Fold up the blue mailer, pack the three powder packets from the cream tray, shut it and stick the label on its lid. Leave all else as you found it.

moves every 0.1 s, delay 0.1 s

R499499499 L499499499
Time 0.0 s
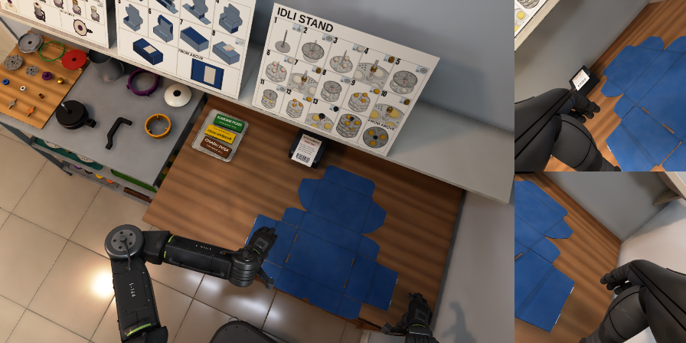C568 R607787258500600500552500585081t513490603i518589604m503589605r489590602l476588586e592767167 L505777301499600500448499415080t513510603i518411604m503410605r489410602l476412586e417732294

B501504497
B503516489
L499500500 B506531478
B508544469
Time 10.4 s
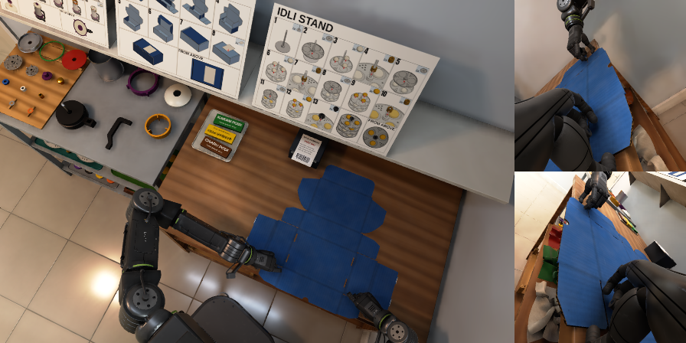C568 R582830264489598514437482576027t512512591i514566592m505537562r492533556l482533550e570780177 L508830293516599497404516523026t513488591i513434592m505463562r491466556l482467550e415766329

R497497500 L501497499
R496493499t506502500 L502493498t502498500
R495487500 L503487498
R494481500t504504499 L504481497
R491476502 L507476495
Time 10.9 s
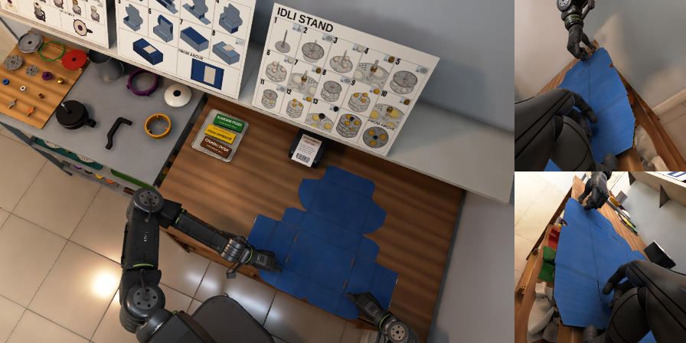C568 R582828264489598514437482576028t514510592i514566592m505537562r492533556l482533550e571779176 L509828293516599497404516523028t514490592i513434592m505463562r491466556l482467550e414765330

R488474504t503505498 L511473493t501495498
R484475507t503506498 L515473492t501494498
R482478508t503506497 L517475492t501493497
R492485504t504506498 L508483496
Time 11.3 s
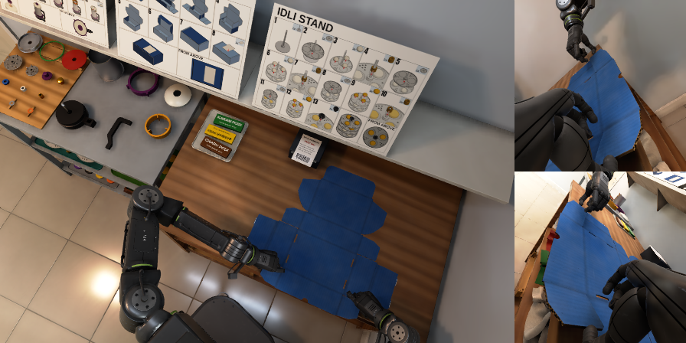C568 R579820265490598514437483576027t514511591i514566592m505537562r492533556l482533550e572776175 L511820292516599497404516523028t513490591i513434592m505463562r491466556l482467550e418762331

R505494499t503505498 L496492502t502494498
R516510493 L484509507
R519522490t499499501 L478523508t500500501
R513533491t497497502 L482534506t499503502
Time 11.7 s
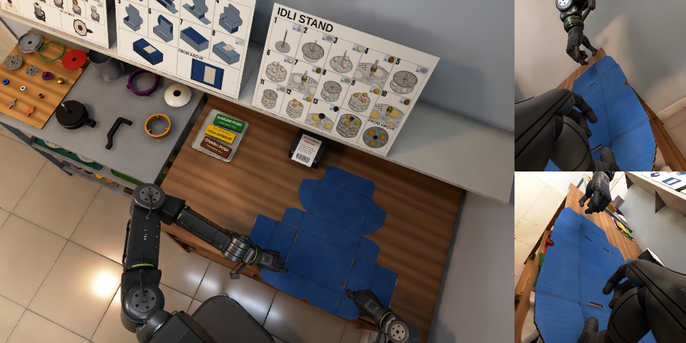C568 R581819265488598514438482576022t517517589i514566592m505537562r492533556l482533550e572777175 L511818292516599497404516523022t515483589i513434592m505463562r491466556l482467550e414762331

R505536496t496496502 L490536502
R494527503501500500500 L505526497500500498500t499503501
R484514508502500501500 L516513493500500497500
R479496509 L520496491e519507501
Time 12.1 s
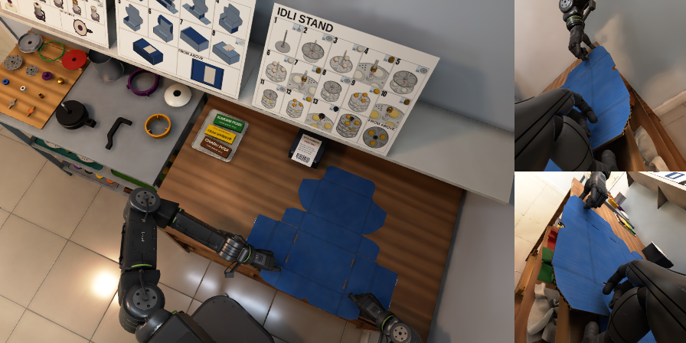C568 R582829264488598515438481576025t513513591i514566592m505537562r492533556l482533550e570781177 L509829293517598496404517523025t514487591i513434591m505463562r491466556l482467550e414767329

R479484508500499499500 L518483491501501500500
R481481506496497496500 L516480492502503505500
R481484505492494493500i500498500e509489508 L515483492503506510500i500502500
R483490501489493491500i500495500 L511490492504507514500i501505500
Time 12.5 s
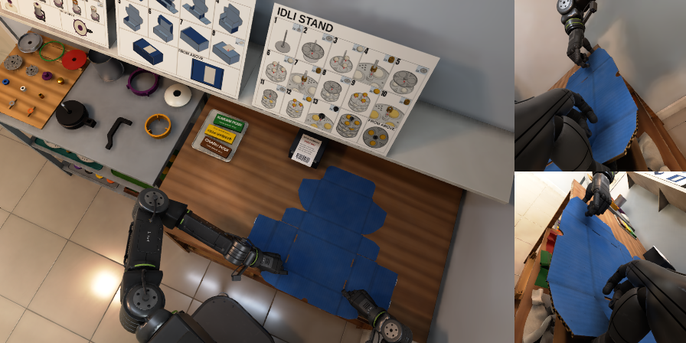C568 R576825267490599513436483575026t513513591i514566592m505537562r492533556l482533550e571779177 L515825290516599497404516525026t513488591i513434591m505463562r491466556l482467550e422765331

R487495496488492490500 L506494494504508515500
R492497494491494492500i501495500 L502497496504506512500i501505500
Rt501506499i501496499m500500499r500500499 Lt500494499i500504499r500500499
Rt502515496i502489495m500500497r500500498l500501498 Lt501485496i502511495m500500498r500500498l500500498
